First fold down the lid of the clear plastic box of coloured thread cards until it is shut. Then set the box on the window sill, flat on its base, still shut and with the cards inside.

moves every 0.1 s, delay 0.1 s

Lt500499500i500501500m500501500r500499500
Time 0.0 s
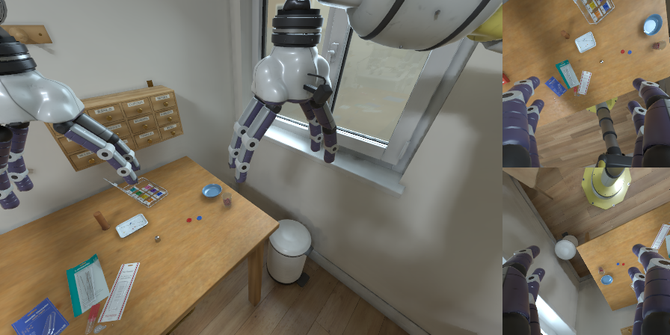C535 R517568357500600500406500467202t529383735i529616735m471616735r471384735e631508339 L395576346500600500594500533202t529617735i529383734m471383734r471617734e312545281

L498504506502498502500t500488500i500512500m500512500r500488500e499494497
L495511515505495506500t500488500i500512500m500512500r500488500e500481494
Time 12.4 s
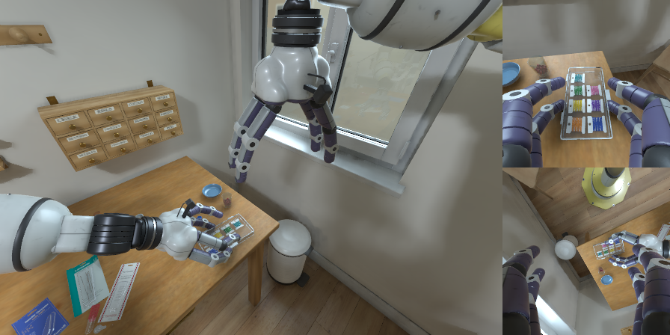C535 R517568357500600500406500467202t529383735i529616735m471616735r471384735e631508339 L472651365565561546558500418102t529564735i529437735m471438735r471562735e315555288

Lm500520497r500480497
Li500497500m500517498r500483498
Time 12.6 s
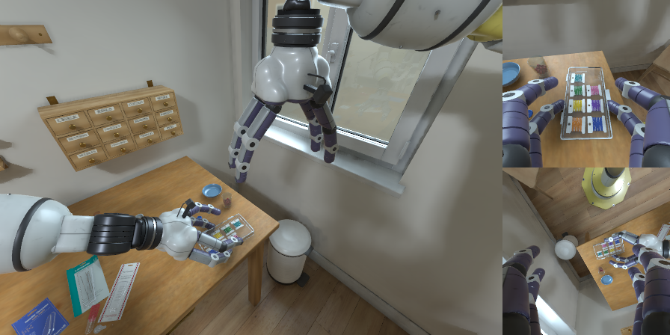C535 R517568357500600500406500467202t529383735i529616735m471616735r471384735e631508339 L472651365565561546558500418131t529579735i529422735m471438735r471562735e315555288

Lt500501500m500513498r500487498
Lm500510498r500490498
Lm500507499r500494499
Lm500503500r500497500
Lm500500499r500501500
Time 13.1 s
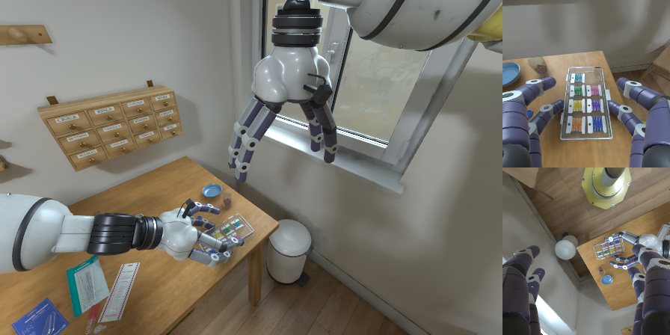C535 R517568357500600500406500467202t529383735i529616735m471616735r471384735e631508339 L472651365565561545558500418135t529581735i529420735m471437735r471564735e315555288

Lm500497500r500503500
Lm500494500r500506500
Lm500491501r500508500
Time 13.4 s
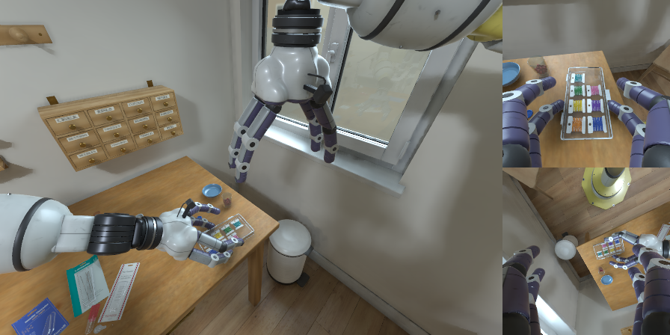C535 R517568357500600500406500467202t529383735i529616735m471616735r471384735e631508339 L472651365565561545558500418135t529581735i529420735m471435734r471565735e315555288

Lm500487500r500512500
Lm500489500r500511500
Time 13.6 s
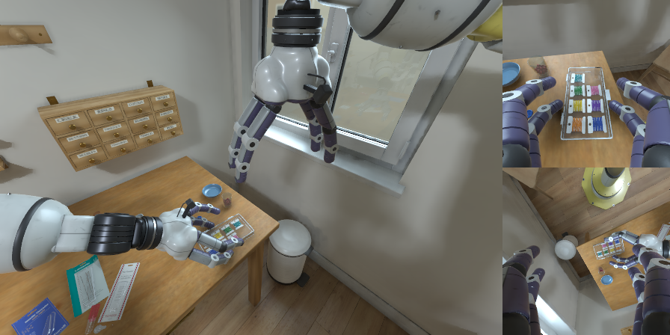C535 R517568357500600500406500467202t529383735i529616735m471616735r471384735e631508339 L472651365565561545558500418135t529581735i529420735m471429735r471571735e315555288

hold
Lr500504500
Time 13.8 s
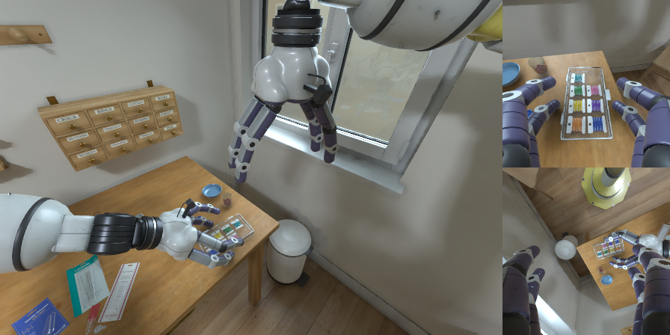C535 R517568357500600500406500467202t529383735i529616735m471616735r471384735e631508339 L472651365565561545558500418135t529581735i529420735m471421735r471578735e315555288

hold
Lm500499500
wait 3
R494513500500499500500e498492496 L496489498
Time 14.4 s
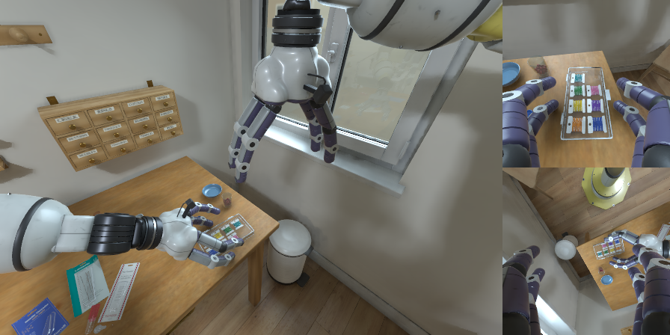C535 R517568357500600500406500467202t529383735i529616735m471616735r471384735e631508339 L472651365565561545558500418136t529581735i529420735m471420735r471580735e315555288

R488528500501497501500e496493498 L491477494
R482542499502495501500e491505506 L481470487
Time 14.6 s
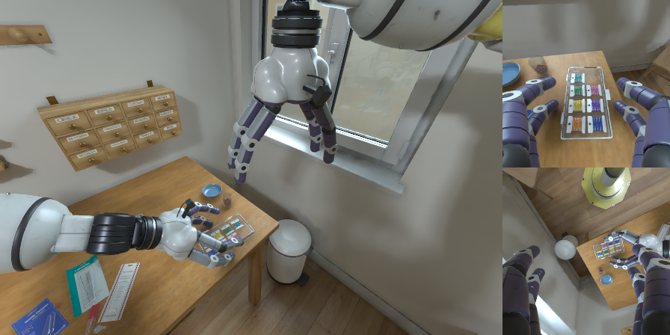C535 R516569357500600500406500466202t529383735i529616735m471616735r471384735e631506339 L471650364565561546558500418136t529581735i529420735m471420735r471580735e314554287

R478551499502494501500e488515513 L473472481
R475559499502494501500 L464476475
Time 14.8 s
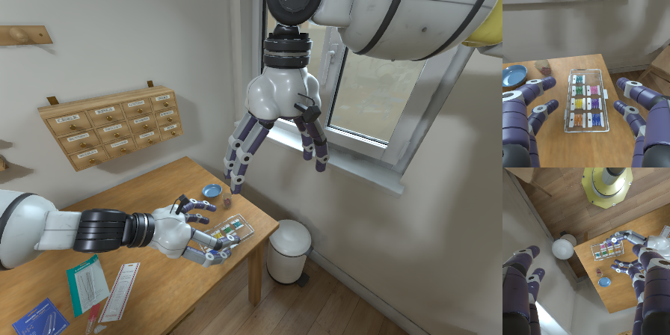C535 R513578357500600501407500463202t529383735i529616735m471616735r471383735e629507340 L467643362565561546558500418136t529581735i529420735m471420735r471581735e312548282

R475556498502494502500 L459480471e474475447
R479548498502495502500 L457482470e471488440
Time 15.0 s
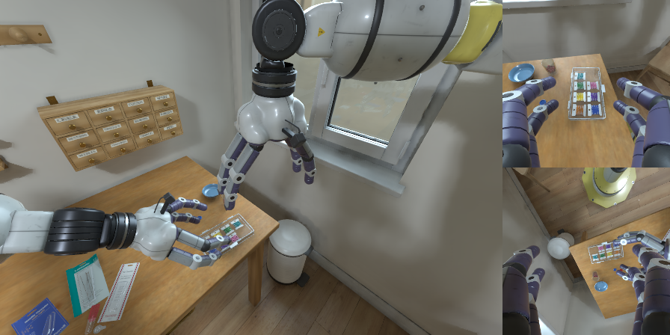C535 R507590357500600502409501459202t529383735i529616735m471616735r471383735e625511344 L460638356565561546558501419136t529581735i529420735m471420735r471581735e306542272

R482541499502495503500 L457483470e471500435
R483536499502496503500 L460485472e473511435
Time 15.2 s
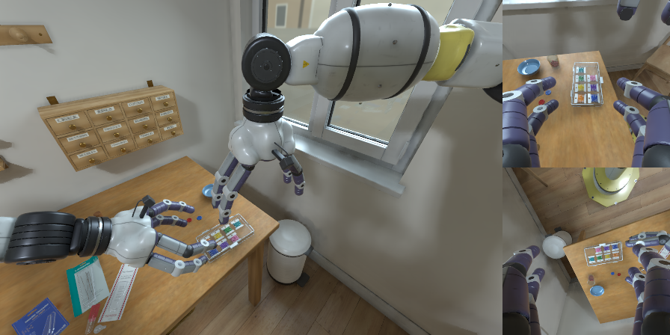C535 R503601357499600503411501455202t529383735i529616735m471616735r471383735e621515347 L450634350565560547558501419136t529581735i529420735m471420735r471581735e299541258

R485539499501496502500 L462485472e477514434
R481545499501495501500 L469488477e484517446
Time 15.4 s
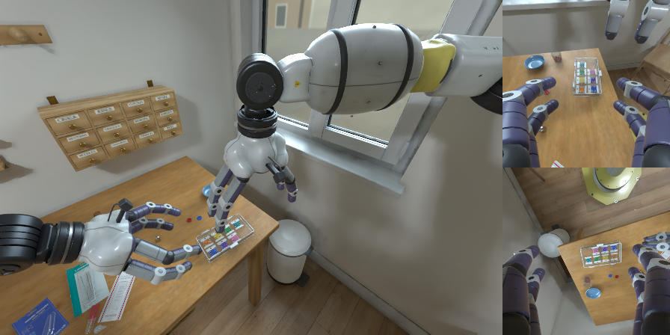C535 R499609357498600504412500453202t529383735i529616735m471616735r471383735e618518349 L441630344565560547558501419136t529581735i529420735m471420735r471581735e292543244

R477553499502495502500 L476491483e488520457
R475558499502495502500 L487496490e494515477
